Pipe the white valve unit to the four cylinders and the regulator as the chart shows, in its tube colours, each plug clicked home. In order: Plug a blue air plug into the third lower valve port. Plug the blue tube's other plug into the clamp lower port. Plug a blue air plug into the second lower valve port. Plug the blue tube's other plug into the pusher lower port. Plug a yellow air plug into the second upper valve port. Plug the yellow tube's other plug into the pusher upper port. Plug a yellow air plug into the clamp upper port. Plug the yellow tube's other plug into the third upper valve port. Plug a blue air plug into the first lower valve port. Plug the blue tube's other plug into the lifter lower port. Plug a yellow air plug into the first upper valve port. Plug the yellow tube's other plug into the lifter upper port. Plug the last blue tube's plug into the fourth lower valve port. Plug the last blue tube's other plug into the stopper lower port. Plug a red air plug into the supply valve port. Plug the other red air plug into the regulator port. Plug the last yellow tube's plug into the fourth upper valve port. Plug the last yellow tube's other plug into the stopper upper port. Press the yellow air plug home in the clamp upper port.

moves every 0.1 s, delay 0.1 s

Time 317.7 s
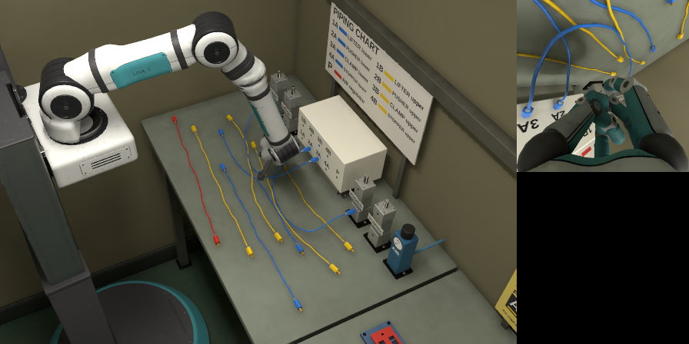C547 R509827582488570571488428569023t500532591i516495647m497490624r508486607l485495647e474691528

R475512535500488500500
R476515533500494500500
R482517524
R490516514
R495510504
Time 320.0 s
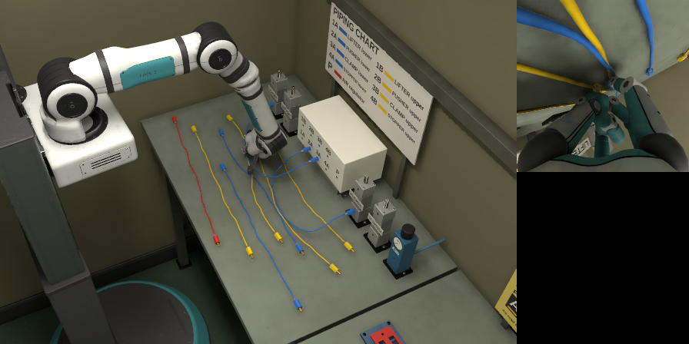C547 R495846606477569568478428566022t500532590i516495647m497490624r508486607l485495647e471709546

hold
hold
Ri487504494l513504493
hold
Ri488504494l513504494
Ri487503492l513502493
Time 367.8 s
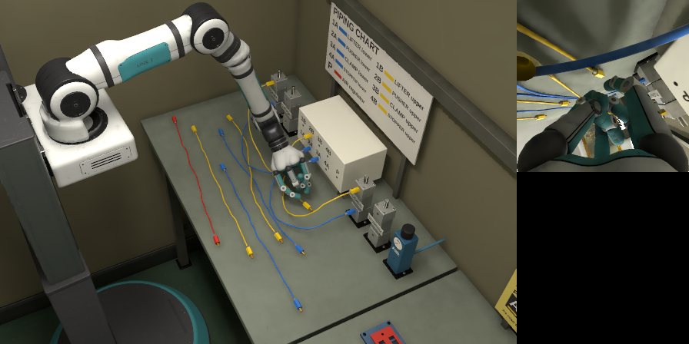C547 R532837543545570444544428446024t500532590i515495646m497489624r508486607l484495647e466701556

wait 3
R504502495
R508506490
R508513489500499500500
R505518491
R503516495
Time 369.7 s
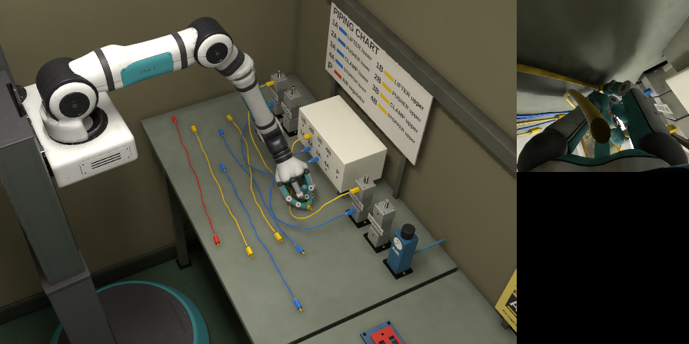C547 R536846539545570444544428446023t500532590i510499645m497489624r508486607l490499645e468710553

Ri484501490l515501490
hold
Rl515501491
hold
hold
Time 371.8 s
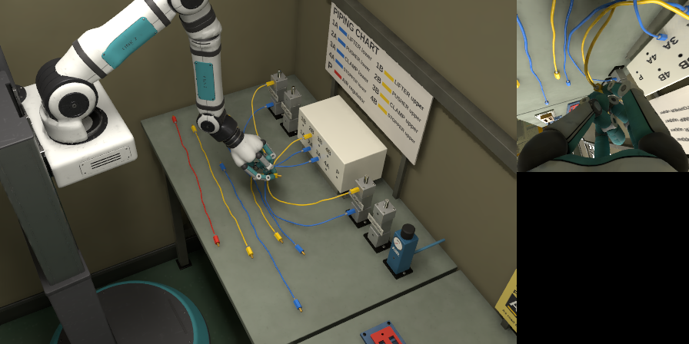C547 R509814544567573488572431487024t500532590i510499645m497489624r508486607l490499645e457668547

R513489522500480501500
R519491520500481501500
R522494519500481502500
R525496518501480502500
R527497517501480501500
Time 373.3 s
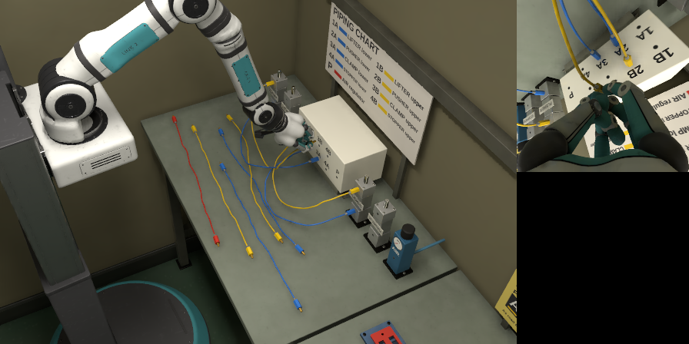C547 R536809569559576528568435533023t500532589i510499645m497489624r508486607l490499645e461668538

R503517506498499504500
R504516506498499504500
R505511505
R507505504
R507501503
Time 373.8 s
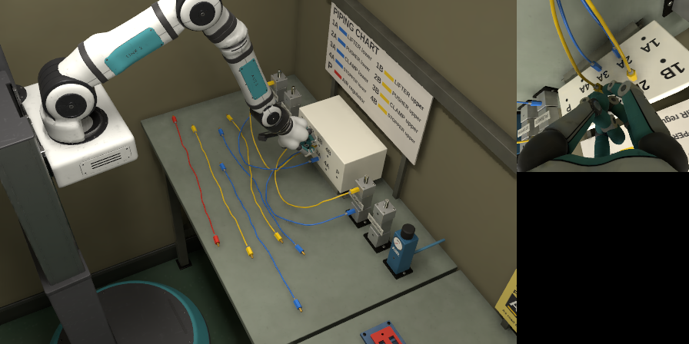C547 R538817572554580527571440536024t500532590i510499645m497489624r508486607l490499645e464675540

R505499502
R504498502
R504496502
R505496502
R506496502
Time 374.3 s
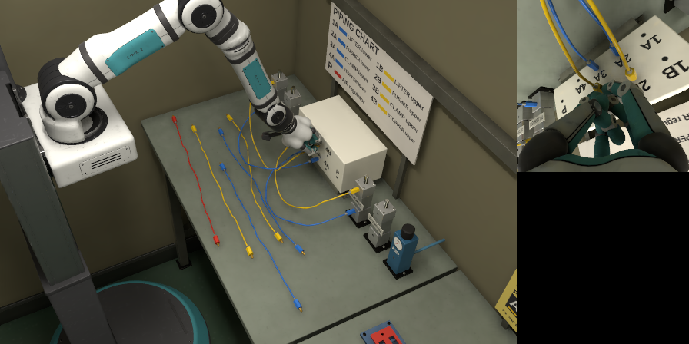C547 R541818574554580527571440536024t500532590i509498645m497489624r508486607l490498645e465676540

R505497501
hold
hold
hold
Ri507498500l493498500
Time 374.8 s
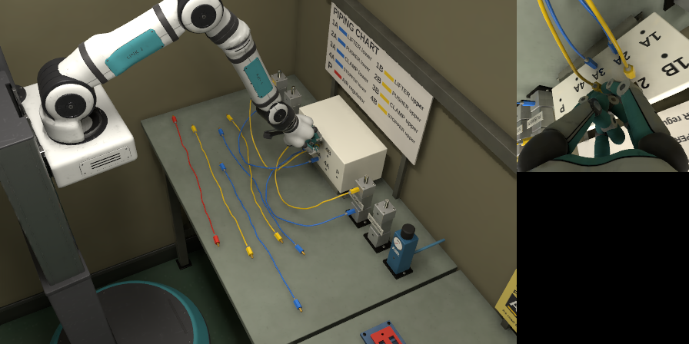C547 R542817574553580527572440536023t500532590i509496645m497489624r508486607l490496645e465676540

hold
Ri508498500l492498500
Ri506499501
Ri501500501l499500501
Ri499501501l501501501
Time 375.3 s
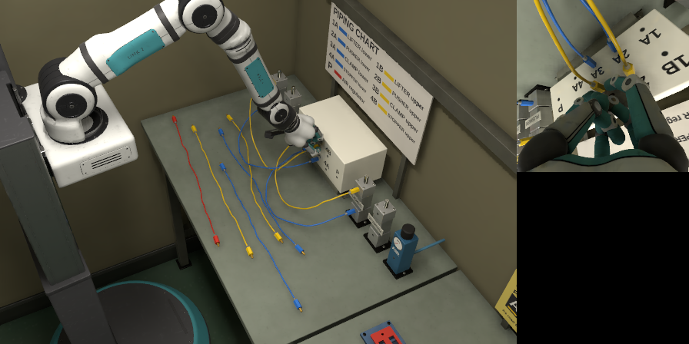C547 R543817575554580527571440536024t500532590i517494645m497489624r508486607l483494645e465676540

Ri498501501l502501501
hold
hold
R495499497501501498500
R491499495502501497500
R489500495502500496500
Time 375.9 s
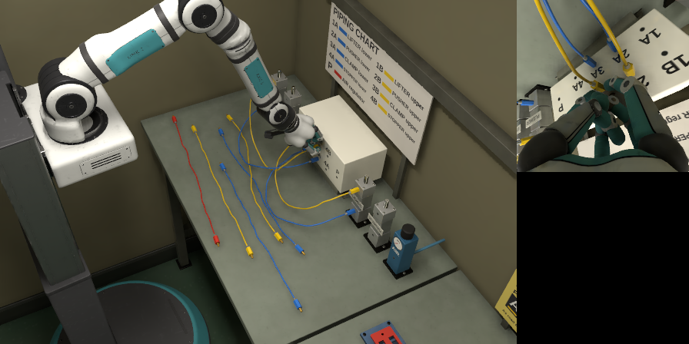C547 R542817574555579527571439535023t500532589i516495647m497489624r508486607l484495646e465676540

R489500494502500495500
R489501494502501495500
R491502495503501495500
R493505496502500496500
R495506497502500496500
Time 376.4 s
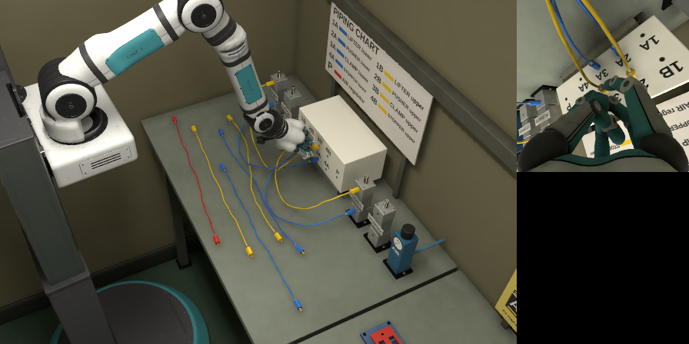C547 R537817572561573530566432532024t500532590i516495647m497489624r508486607l484495646e465676540

R497504498
hold
hold
Ri493503499l507503499
hold
Ri493503499l507503499
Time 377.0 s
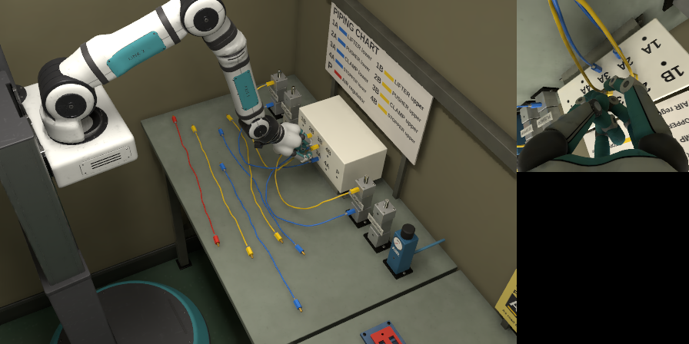C547 R536819571564570531563429530024t500532590i514495647m497489624r508486607l486495646e466678540

Ri496501500l504501500
Rl502500501
hold
hold
hold
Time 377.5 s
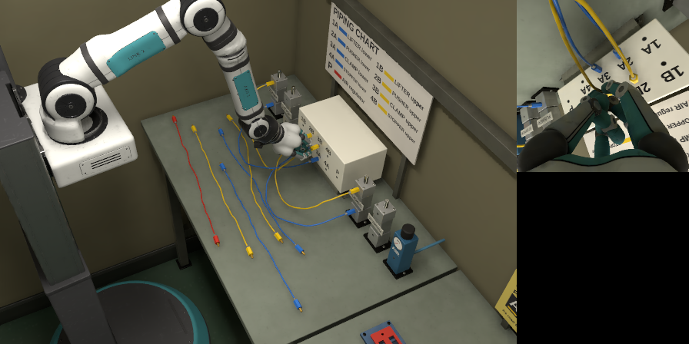C547 R536819571564570531564429530024t500532590i509497647m497489624r508486607l491497647e466678540

hold
R505499502
R510498504
R510498504
R510497504i499504500l502504499
R511497505i498508499l502508498
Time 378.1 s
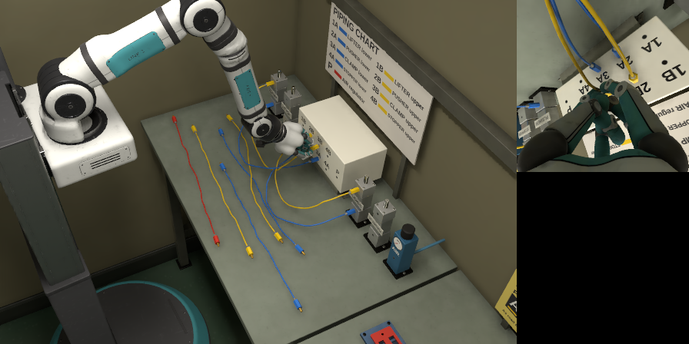C547 R537819572563571531564430531024t500532590i508494647m497489624r508486607l492494647e466679540

R512496505i498513498l503512497
R513496505i497514498l504514496
R514495506i496514497l506515495
R515494506i496514496l508515494
R513495505
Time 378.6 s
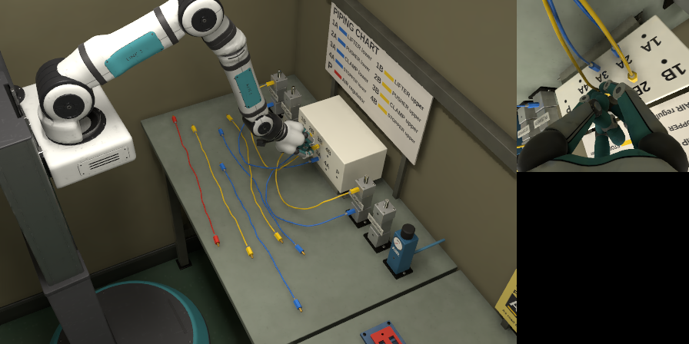C547 R538818573563572530565430531023t500532589i507496647m497489624r508486607l491496647e466679541

R509496503
R505497501
R504498501i500502499l501502499
Rl501501498
Ri500501498
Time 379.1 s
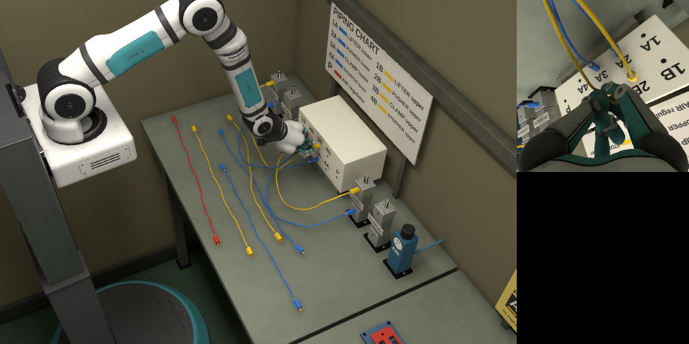C547 R538818572563572530564430531024t500532590i508497647m497489624r508486607l492498647e466678541

Ri500504498l502503497
Ri508500501l492499501
Ri508500501l492500501
R503498500i508500500l492500500
Ri509499500l491501500
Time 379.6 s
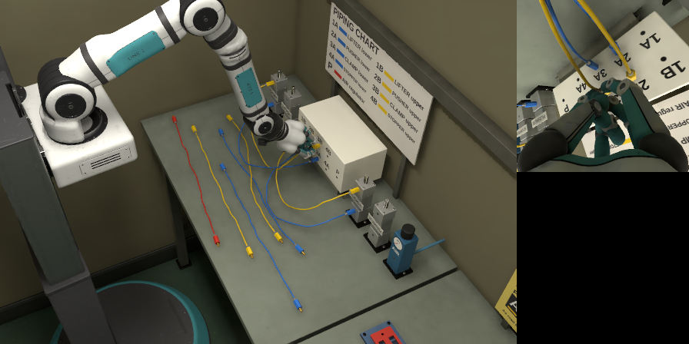C547 R539818573564571531564429531023t500532589i512494646m497489624r508486607l487493647e466678541

Ri503498500l495499500
Ri499500501l500500501
Rl503500500
Rl504501500
hold
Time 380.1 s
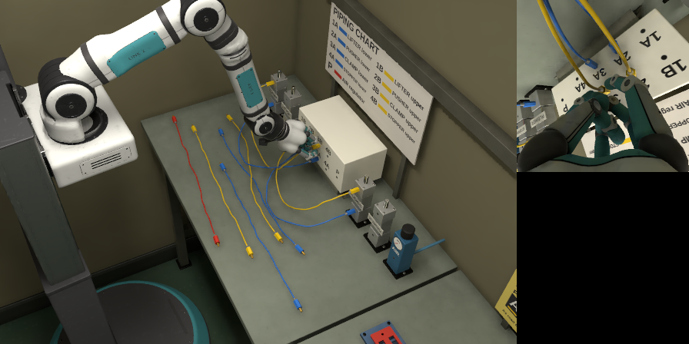C547 R540818573564570531563429530024t500532590i517494647m497489624r508486607l482494647e466678541

hold
Ri499501500
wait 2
R493493493
R487486484500501500500
R485482471500503500500
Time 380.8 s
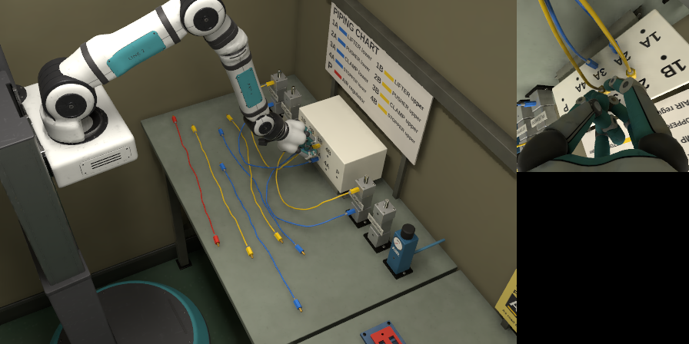C547 R539817572564570531564429531024t500532590i515495647m497489624r508486607l485495647e465677540

R485483461500506500500
R486486455500511500500
R489489455500516500500
R491492458500518500500
R492494460500520500500
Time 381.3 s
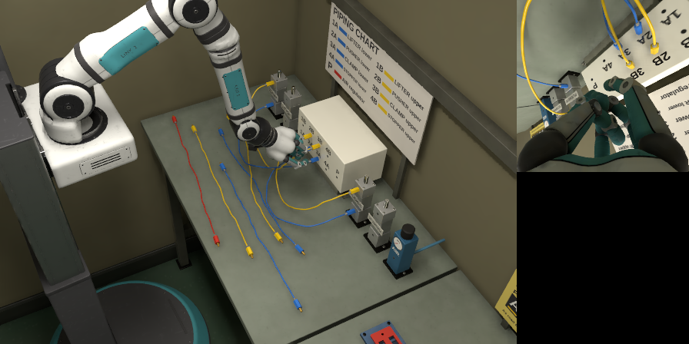C547 R532809552568571521568429520023t500532589i515495647m497489624r508486607l485495647e462667532

R493496461500520499500
R494497460500520499500
R494498460500520500500
R495498460499520500500
R495499460499520500500
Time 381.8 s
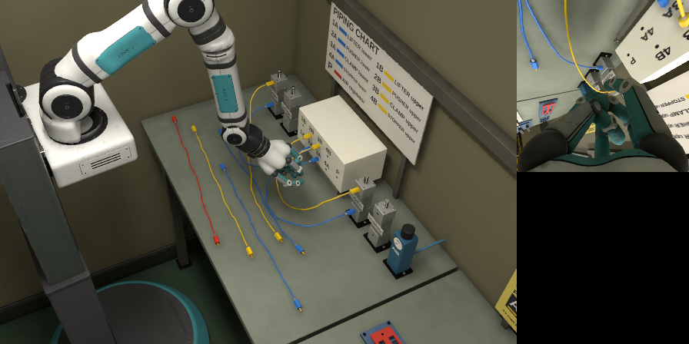C547 R528808531571570497570429495024t500532590i515495647m497489624r508486607l485495647e461664528

R495501460500520500500
R496502461500520500500
R496502460499520500500
R497503460499520500500
R497505460500520500500
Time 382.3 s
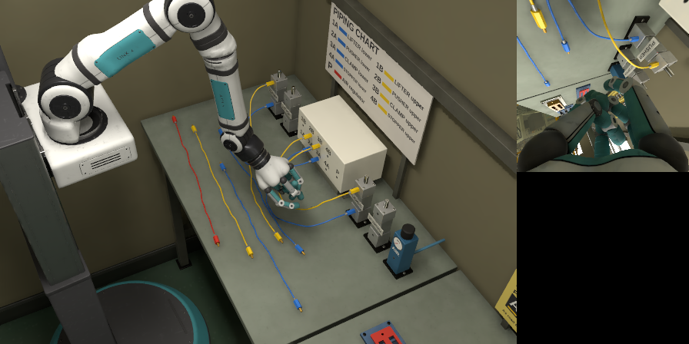C547 R526808509565570471564429471023t500532589i515495647m497489624r508486607l485495647e463665523

R497506461500520500500
R496507461499519500500
R497508462499519499500
R497510462499520500500
R498512462500520500500
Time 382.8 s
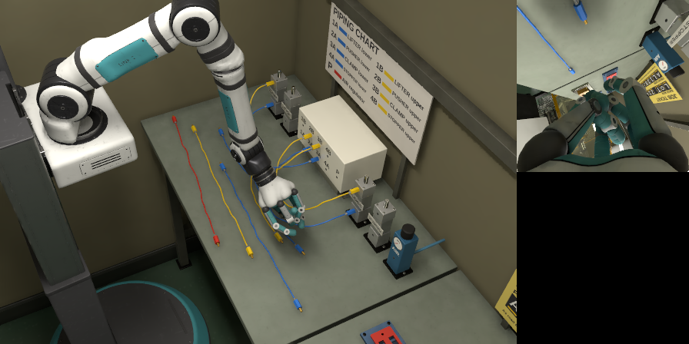C547 R525812487551570450550428451024t500532590i515495647m497489624r508486607l485495647e466670517

R498515462500519500500
R497520460500518500500
R497526460499516500500
R497533464499510500500
R497536472500504500500
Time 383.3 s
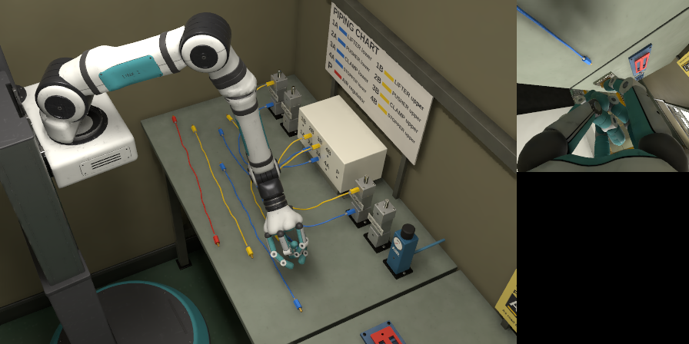C547 R523822466532570436530429437024t500532590i515495647m497489624r508486607l485495647e472681508

R498533483
R498525493500500499500
R498514498
R499504500
R499499500500500500500
